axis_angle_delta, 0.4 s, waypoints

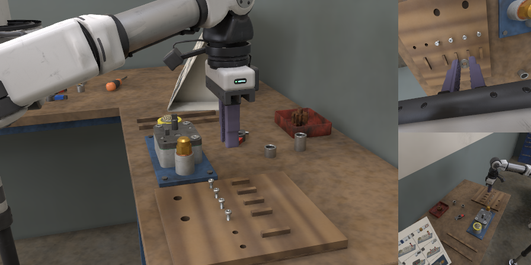R 591 -212 127, 1 -1 -100, 0 100 -1, 17. Base. Camera 400 -822 383, 21 91 -36, 97 -24 -3

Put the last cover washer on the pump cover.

position: -6.9 14.0 -0.3; rotation: 0.77 0.63 -0.09 0.4; gripper: 1.2
base: 0.0 0.0 0.0
